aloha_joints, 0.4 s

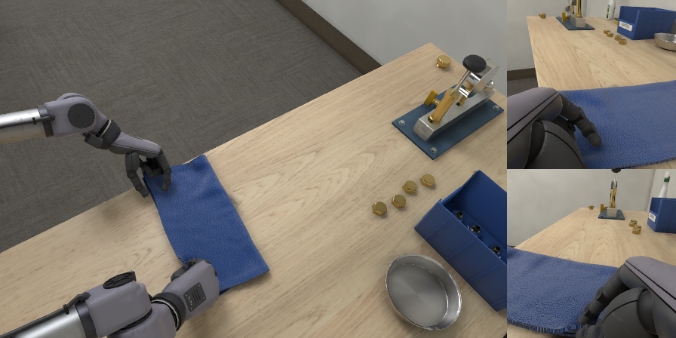R joints 1 -6 77 34 -36 -8, 497 -112 16, 13 55 -83, 99 -8 10, 0, tips 16 38 125, 21 52 126, 5 44 72, -11 40 63, -27 38 57. L joints 9 -6 72 33 -50 -3, 508 85 28, -8 -61 -79, -100 3 8, 16, tips 15 -25 125, 22 -68 125, 5 -44 74, -11 -40 66, -27 -38 59. Torso joints 708. Base. Camera 404 -369 757, 37 44 -82, 85 -52 10
[0.157, -0.113, 1.260, 0.577, -0.869, -0.053, 0.16, 0.015, -0.025, 0.125, 0.022, -0.068, 0.125, 0.005, -0.044, 0.074, -0.011, -0.040, 0.066, -0.027, -0.038, 0.059, 0.023, -0.109, 1.346, 0.586, -0.622, -0.139, 0.00, 0.016, 0.038, 0.125, 0.021, 0.052, 0.126, 0.005, 0.044, 0.072, -0.011, 0.040, 0.063, -0.027, 0.038, 0.057, 0.708, 0.000, 0.000, 0.000]

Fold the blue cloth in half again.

[0.157, -0.113, 1.261, 0.577, -0.870, -0.053, 0.17, 0.015, -0.025, 0.125, 0.022, -0.068, 0.125, 0.005, -0.044, 0.074, -0.011, -0.040, 0.066, -0.027, -0.038, 0.059, 0.014, -0.108, 1.364, 0.601, -0.616, -0.154, 0.00, 0.017, 0.054, 0.120, 0.020, 0.038, 0.120, 0.005, 0.044, 0.067, -0.011, 0.040, 0.060, -0.027, 0.038, 0.054, 0.708, 0.000, 0.000, 0.000]
